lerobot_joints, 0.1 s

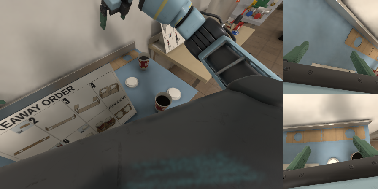R joints 107 16 -53 72 -119 87 15, 676 -71 328, 50 30 -82, 53 -85 1, 110. L joints 89 90 -68 105 -84 64 54, 465 493 164, 38 -21 -90, 58 -71 40, 110. Torso joints 445. Base. Head -19 59. Camera 156 -22 522, 49 -17 -86, -33 -94 0
{"right_j1.pos": 106.6, "right_j2.pos": 15.7, "right_j3.pos": -53.4, "right_j4.pos": 72.4, "right_j5.pos": -118.7, "right_j6.pos": 87.3, "right_j7.pos": 15.0, "right_grip.pos": 100, "left_j1.pos": 88.8, "left_j2.pos": 89.9, "left_j3.pos": -68.1, "left_j4.pos": 104.6, "left_j5.pos": -83.8, "left_j6.pos": 63.9, "left_j7.pos": 54.4, "left_grip.pos": 100, "t1.pos": 444.7, "forward.pos": 0.0, "left.pos": 0.0, "turn_left.pos": 0.0, "pan.pos": -19.4, "tilt.pos": 58.9}

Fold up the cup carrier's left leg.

{"right_j1.pos": 106.2, "right_j2.pos": 15.8, "right_j3.pos": -53.5, "right_j4.pos": 72.3, "right_j5.pos": -118.8, "right_j6.pos": 87.1, "right_j7.pos": 14.9, "right_grip.pos": 100, "left_j1.pos": 94.6, "left_j2.pos": 85.2, "left_j3.pos": -75.7, "left_j4.pos": 103.9, "left_j5.pos": -87.3, "left_j6.pos": 64.7, "left_j7.pos": 55.0, "left_grip.pos": 100, "t1.pos": 446.4, "forward.pos": -0.1, "left.pos": 0.0, "turn_left.pos": 0.0, "pan.pos": -19.4, "tilt.pos": 58.9}
